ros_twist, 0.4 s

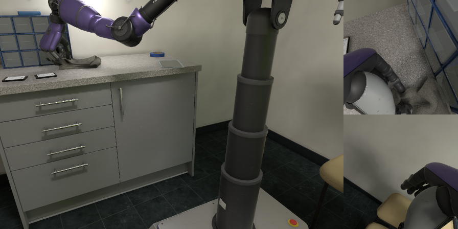R 660 76 1198, 0 0 -100, 100 0 0, 168, tips 26 -19 216, 37 182 218, 7 183 219, -22 184 213, -49 181 180. L -556 1015 954, 40 33 -86, 88 13 46, 18, tips 27 -51 215, 28 -116 217, 11 -75 122, -17 -71 110, -37 -70 99. Camera -663 -636 1231, 43 82 -39, 89 -46 0

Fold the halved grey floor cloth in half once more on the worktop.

right_twist: {linear: {x: 0.000, y: 0.000, z: 0.000}, angular: {x: 0.00, y: 0.00, z: 0.00}}
right_gripper: {position: 0.168}
right_thumb: {thumb_x: 0.000, thumb_y: 0.000, thumb_z: 0.000}
right_index: {index_x: 0.000, index_y: 0.000, index_z: 0.000}
right_middle: {middle_x: 0.000, middle_y: 0.000, middle_z: 0.000}
right_ring: {ring_x: 0.000, ring_y: 0.000, ring_z: 0.000}
right_little: {little_x: 0.000, little_y: 0.000, little_z: 0.000}
left_twist: {linear: {x: -0.014, y: -0.002, z: 0.004}, angular: {x: 0.07, y: -0.25, z: -0.01}}
left_gripper: {position: 0.033}
left_thumb: {thumb_x: 0.001, thumb_y: -0.004, thumb_z: 0.000}
left_index: {index_x: 0.002, index_y: 0.008, index_z: 0.001}
left_middle: {middle_x: 0.000, middle_y: 0.000, middle_z: -0.001}
left_ring: {ring_x: 0.000, ring_y: 0.000, ring_z: 0.000}
left_little: {little_x: -0.001, little_y: 0.000, little_z: 0.001}
